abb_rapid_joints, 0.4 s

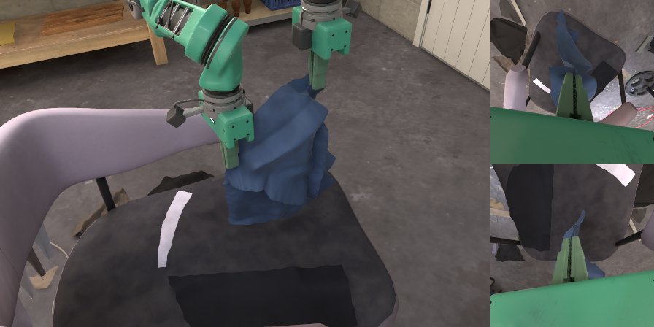R joints -22 -1 59 43 136 126 44, 492 -36 673, 0 0 -100, -91 -40 0, 2. L joints -14 -32 79 68 66 -155 11, 400 133 763, 0 0 -100, 94 34 0, 2. Torso joints 115. Base. Camera 1064 -16 1171, -76 1 -65, 6 100 -7
T_ROB_R: MoveAbsJ [-22.1,-0.9,59.1,42.6,135.7,125.6,44.0], vmax, fine, tool0;
T_ROB_R: g_MoveTo 1.9;
T_ROB_L: MoveAbsJ [-14.3,-32.2,79.1,68.5,66.4,-155.0,10.5], vmax, fine, tool0;
T_ROB_L: g_MoveTo 1.9;
Set_torso [114.8];
Set_base [0.0,0.0,0.0];

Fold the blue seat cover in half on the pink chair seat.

T_ROB_R: MoveAbsJ [-21.8,8.7,51.1,33.6,142.1,114.7,48.7], vmax, fine, tool0;
T_ROB_R: g_MoveTo 5.3;
T_ROB_L: MoveAbsJ [-12.1,-23.3,63.6,70.0,56.3,-142.8,-1.6], vmax, fine, tool0;
T_ROB_L: g_MoveTo 0.0;
Set_torso [112.4];
Set_base [-0.2,0.1,0.0];
